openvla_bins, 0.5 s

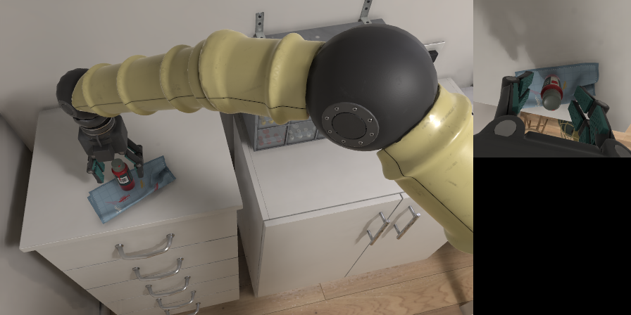R -263 24 808, 0 58 81, 99 -13 9, 75. Camera 892, -1 -58 -81

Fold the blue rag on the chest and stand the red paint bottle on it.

152 102 69 127 129 128 213
